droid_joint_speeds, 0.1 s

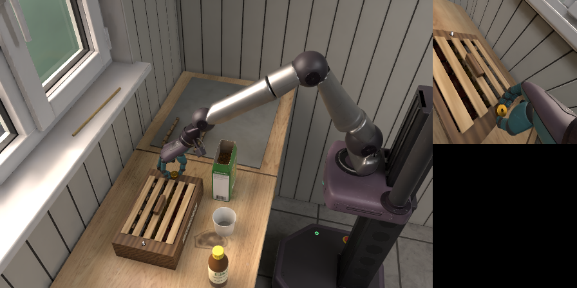R joints -16 39 -1 82 17 23 -25, 658 203 103, 0 -1 -100, 90 44 -1, 26, tips 15 26 124, 24 67 126, 6 68 125, -10 40 65, -21 39 59. Torso joints 681. Base. Camera 283 984 1052, 20 -70 -69, -96 -27 -1

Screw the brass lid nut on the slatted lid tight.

[0.00, 0.00, 0.00, 0.00, 0.00, 0.00, 0.00, 0.81, -0.005, 0.021, 0.001, 0.000, -0.038, 0.000, 0.000, -0.029, 0.002, 0.000, 0.000, 0.000, 0.000, 0.000, 0.000, 0.000, 0.000, 0.000, 0.00]
